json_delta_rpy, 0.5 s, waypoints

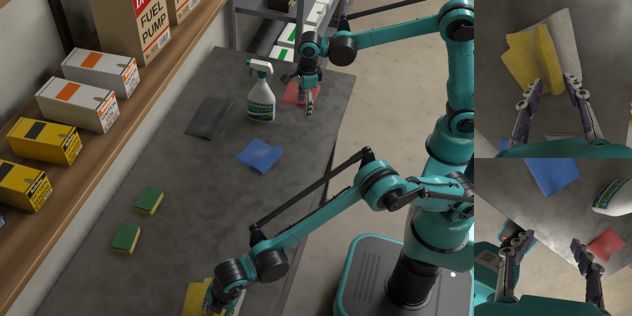R 545 -90 188, -1 0 -100, 49 -87 0, 78. L 580 650 37, 21 -1 -98, -98 6 -21, 46. Camera 274 1207 1399, 25 -61 -75, -94 -35 -2

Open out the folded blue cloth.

{"right": {"position": {"x": 49.6, "y": 72.2, "z": -58.0}, "rotation": {"roll": 0.1, "pitch": -0.2, "yaw": 35.5}, "grip": 0.51}, "left": {"position": {"x": -0.5, "y": -27.0, "z": 95.0}, "rotation": {"roll": -0.1, "pitch": 0.1, "yaw": 0.0}, "grip": 0.41}}
